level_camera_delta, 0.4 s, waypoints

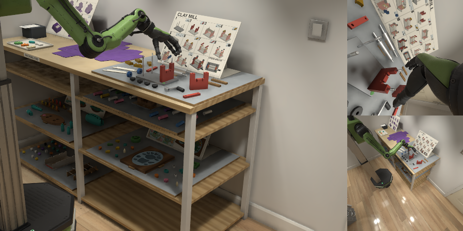R -10 505 1963, 42 82 -38, 67 0 74, 96, tips 15 -11 123, 21 105 125, 4 105 125, -12 105 122. Base. Camera 652, 1 38 92, 100 -3 0

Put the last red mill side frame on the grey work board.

R499546501504500504500t500500500i500500500m500500500r500500500 B500500500
